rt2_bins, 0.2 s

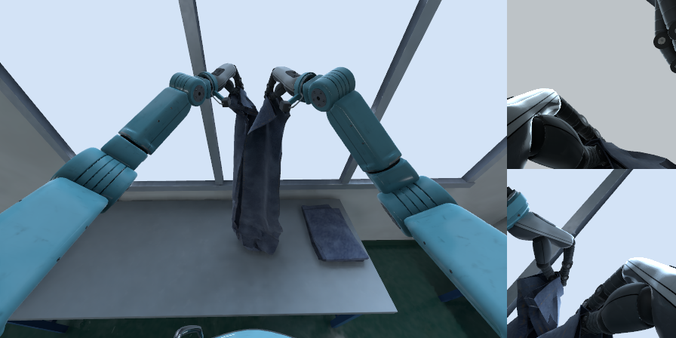R 650 -50 852, 59 35 -72, 67 28 69, 0, tips 14 40 126, 22 50 126, 6 51 127. L 738 51 851, 66 -37 -65, -60 27 -76, 0, tips 17 -40 125, 22 -53 126, 6 -47 126. Base. Head 0 40. Camera 96 0 1021, 77 0 -64, 0 -100 0

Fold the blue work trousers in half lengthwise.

0 132 128 122 130 128 128 255 128 128 128 128 128 128 128 128 128 132 128 122 127 126 130 255 128 128 128 128 128 128 128 128 128 128 128 128 128 128
